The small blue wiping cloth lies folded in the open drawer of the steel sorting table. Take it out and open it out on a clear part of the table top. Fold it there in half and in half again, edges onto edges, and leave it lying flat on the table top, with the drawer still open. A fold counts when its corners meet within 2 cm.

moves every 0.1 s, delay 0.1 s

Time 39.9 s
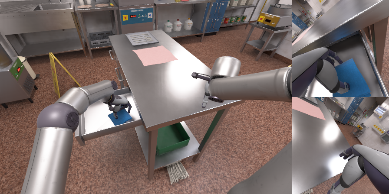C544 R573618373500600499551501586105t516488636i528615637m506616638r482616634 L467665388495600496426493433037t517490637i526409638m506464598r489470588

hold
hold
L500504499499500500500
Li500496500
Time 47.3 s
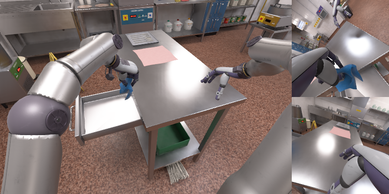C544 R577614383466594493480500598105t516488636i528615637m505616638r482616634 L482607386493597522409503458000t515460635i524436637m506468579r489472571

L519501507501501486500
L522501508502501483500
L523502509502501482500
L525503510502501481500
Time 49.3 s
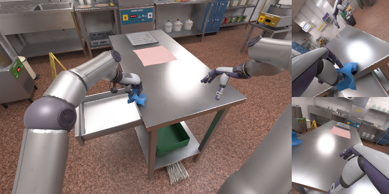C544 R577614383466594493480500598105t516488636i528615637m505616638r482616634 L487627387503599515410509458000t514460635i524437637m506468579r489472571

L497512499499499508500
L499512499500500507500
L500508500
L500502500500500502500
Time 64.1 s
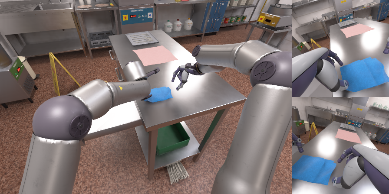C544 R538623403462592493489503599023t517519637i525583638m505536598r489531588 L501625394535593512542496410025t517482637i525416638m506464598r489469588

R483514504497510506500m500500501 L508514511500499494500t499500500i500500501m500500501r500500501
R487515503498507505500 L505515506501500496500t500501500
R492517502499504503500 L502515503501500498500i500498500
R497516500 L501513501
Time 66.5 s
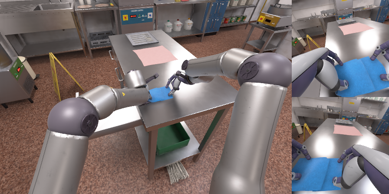C544 R532636404455589495500505600025t517519637i525584638m506536599r489531589 L504634397541590513543494410026t517482637i525416638m505463599r489470589

R500503500 L500505500
hold
Li500500501
hold
Li500501500
hold
R499503500t499499501 Lt498498500
hold
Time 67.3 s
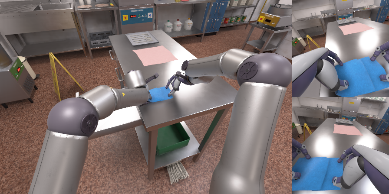C544 R532636405454589495500505600025t517518637i525584638m505536599r489531589 L504634397541590513543494410025t517482637i525417638m506463599r489470589

R499504500499500500500
Rt498499500 L500504500
Lt497498499i500500499
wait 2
L500504500i500500501
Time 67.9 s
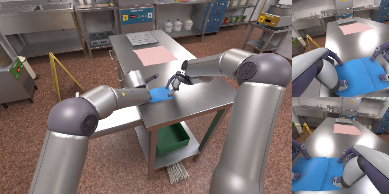C544 R532636405454589494500507600025t517518637i525584638m506536599r489531589 L504635397541590513543493410025t517481636i525416638m506463599r489470589

Rt497499499
L500504500499500500500
R499504500499500499500 L500505500t497499500
Rt497500500
R500504500499500500500i500501499
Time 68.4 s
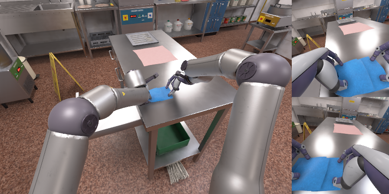C544 R532636405455589494500507600025t517517636i525583638m506536599r489531589 L504634397541590513543493410024t516481636i525417638m505463599r489470589

Li500499500
Lt499500501
Rt498501500
Rt500505500i500496500m500499498r500500498
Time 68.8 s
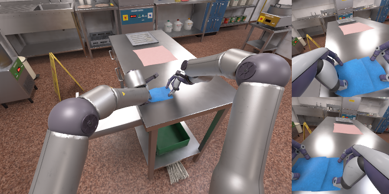C544 R532636405455589493501508600026t517518637i525584637m505536599r489531589 L504634397541590513543493410024t516481637i525416638m506463599r489470589

Rt500509499i499492499m500498495r500498495 L500505500
Rt500511499i499490499m500498495 Lt499501500
R499504500498500500500m500498495r500499495 L500505500499500500500
Rt499504500i500497500m500498495r500499495
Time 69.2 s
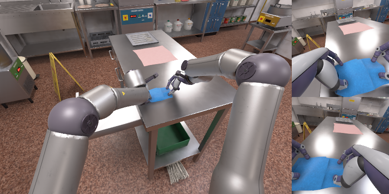C544 R532636405455589492501509600012t518526636i525575637m505534594r489529583 L504634397542590512542492410024t516481637i525416638m506463599r489470589

Rt499501500i500500501m500498495r500499495 L500505500499500501500t499502500
Rm500499495r500499495
Ri500501501m500500497r500500497
Rm500501501r500501501
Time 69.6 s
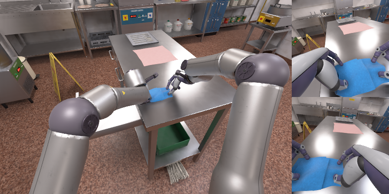C544 R532636405455589492501509600011t518526636i525575637m505533588r489529578 L504634397541590512542492410025t516482637i525416638m505463599r489470589

Rm500501503r500501503 Lt499501499
Rt498500500m500501504r500501504
Rt499504500i500497500m500501504r500501504 L500505499499500500500t500495500i499505500
Rt499509499i499492499m500501500r500501500 Lt500496500
Rt500515497i499486496m500499495r500499495 L500505500498500500500t500496500
Rt500515497i499486496 Lt500496500i499505500
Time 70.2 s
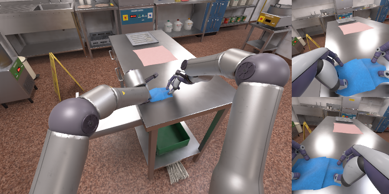C544 R532637405455589492501509600000t519536635i524565635m505533589r489529578 L503634397542590511542492410020t516478637i525421638m506463599r489470589

R499504499499499499500t500511497i499490497m500499495r500499495 Li499505500
Rt499507499m500499495r500499495 Lt500496500i500505500
R500503500499500500500i500496499m500499495r500500495 L500506499498500500500t500496500i500506500
R500503500t499506499i500495499m500499495r500500496 Lt500495500
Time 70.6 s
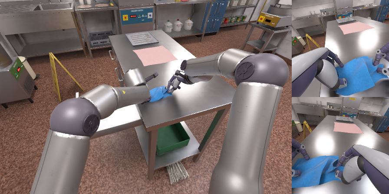C544 R532637405455589491500510599000t519541634i523561635m505532583r489528573 L503634398542590511542491410015t517475637i525424638m506463599r489470589

Rt499506499i500494499m500500496 L501506498498500500500i500506500
Rt498507498i499493498m500500497 L501506498t499495500i499506500
R499504500t498508498r500500499 L501506499498500500500t499495500i499506500
Ri499492498 Lt499495500i499507500
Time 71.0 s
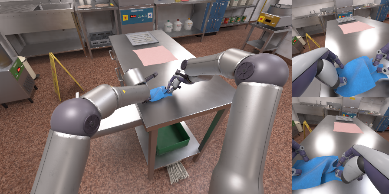C544 R532637405455589491500510599000t519541634i523561635m505532579r489528571 L503634398542590510543491410009t517472637i524429639m505463599r489470589

L500507499498500500500t500494499i499508499
R499504499t498509498i499492497 L500507499t500493499i500503499
Ri499491496 L500506499498500500500t500495499i499507498
Rt498510497 Lt501490497i499512496m500501497r500501497
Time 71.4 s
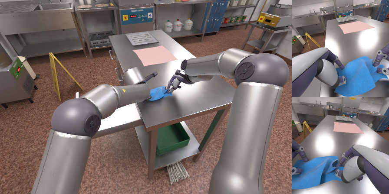C544 R532636405455589491500510599000t519542635i523560636m505532579r489528571 L503634398543590510543490410006t517470637i524432639m505463599r489470589

R499504500 Lt501484496i498518494m500502495r500502495
R500503500 Lt501483495i499517494m500502495
Rt499510497 L501504500499500500500i499509496m500502495r500501495
R499504500499500500500 L500505500m500502495r500501495
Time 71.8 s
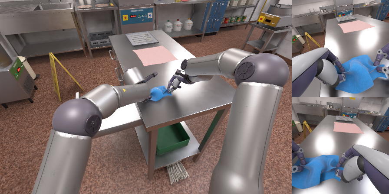C544 R532636405455589491500510599000t519542635i523559635m506532579r489528571 L504635397543590509543489410000t518462635i523444635m506466594r489471583

Rt499509497 Lt500490497i499508497m500502495r500501495
R499503499 Lm500502495r500501495
Lt500490497m500501495r500501495
Lt500489497i499509496m500501495r500501495
